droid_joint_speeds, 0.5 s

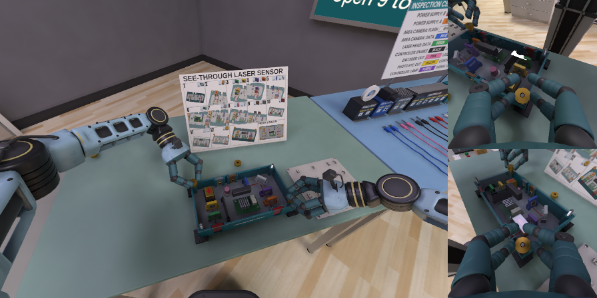R joints 90 94 -117 127 131 -34 16, 380 -199 82, 26 77 -58, 94 -33 -1, 4, tips 19 -12 127, 19 8 126, -19 20 131, -19 -18 130. L joints 82 33 -101 68 142 -90 -21, 433 94 82, -61 -55 -57, -67 75 0, 11, tips 19 15 129, 19 -12 128, -19 -19 130, -19 19 130. Torso joints 699. Base. Head 0 47. Camera 133 -1 549, 68 0 -73, 0 -100 0

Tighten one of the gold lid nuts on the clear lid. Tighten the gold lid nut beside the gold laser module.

[-0.06, 0.07, 0.02, 0.11, -0.19, 0.16, 0.24, 0.91, 0.000, -0.028, 0.011, 0.000, 0.040, 0.020, 0.000, 0.038, 0.019, 0.000, -0.038, 0.019, -0.01, -0.11, 0.01, -0.14, -0.04, -0.15, -0.10, 0.98, 0.000, 0.012, 0.004, 0.000, -0.018, 0.007, 0.000, -0.015, 0.007, 0.000, 0.016, 0.007, 0.000, 0.000, 0.000, 0.000, 0.00, 0.00]
